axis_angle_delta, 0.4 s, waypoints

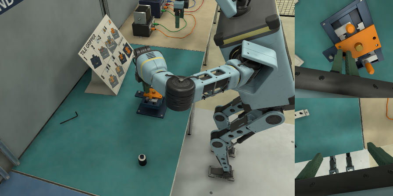R 410 -139 256, 0 0 -100, 0 -100 0, 110. L 487 276 90, 0 0 -100, -74 68 0, 9. Base. Camera 176 1073 880, 26 -66 -70, -95 -30 -7

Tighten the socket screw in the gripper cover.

right position: -0.1 0.0 0.0
left position: -0.1 0.0 0.1; rotation: 0.00 0.00 -1.00 51.8; gripper: 0.0
base: 0.0 0.0 0.0
